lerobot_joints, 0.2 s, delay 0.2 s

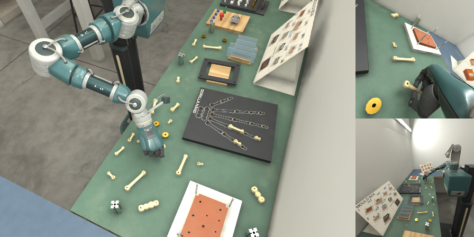R joints 66 110 -87 120 50 -50 69, 359 -516 25, -1 0 -100, 77 -63 0, 0, tips 17 35 106, 19 55 108, 7 44 67, -10 41 60, -22 41 54. Torso joints 656. Base. Camera 632 -919 877, -25 54 -80, 91 40 -1
{"j1.pos": 65.7, "j2.pos": 110.0, "j3.pos": -86.6, "j4.pos": 119.7, "j5.pos": 50.2, "j6.pos": -49.8, "j7.pos": 69.2, "grip.pos": 0, "thumb_x.pos": 17.4, "thumb_y.pos": 34.9, "thumb_z.pos": 106.2, "index_x.pos": 19.1, "index_y.pos": 55.1, "index_z.pos": 107.5, "middle_x.pos": 6.5, "middle_y.pos": 44.2, "middle_z.pos": 67.3, "ring_x.pos": -9.8, "ring_y.pos": 41.2, "ring_z.pos": 59.9, "little_x.pos": -21.6, "little_y.pos": 40.6, "little_z.pos": 54.1, "t1.pos": 655.9, "forward.pos": 0.0, "left.pos": 0.0, "turn_left.pos": 0.0}

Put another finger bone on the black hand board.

{"j1.pos": 65.4, "j2.pos": 109.5, "j3.pos": -85.5, "j4.pos": 119.5, "j5.pos": 52.1, "j6.pos": -48.4, "j7.pos": 65.0, "grip.pos": 0, "thumb_x.pos": 17.7, "thumb_y.pos": 37.1, "thumb_z.pos": 105.5, "index_x.pos": 19.7, "index_y.pos": 52.7, "index_z.pos": 106.4, "middle_x.pos": 6.5, "middle_y.pos": 44.1, "middle_z.pos": 68.1, "ring_x.pos": -10.0, "ring_y.pos": 41.2, "ring_z.pos": 59.3, "little_x.pos": -21.6, "little_y.pos": 40.6, "little_z.pos": 55.1, "t1.pos": 655.9, "forward.pos": 0.0, "left.pos": 0.0, "turn_left.pos": 0.0}
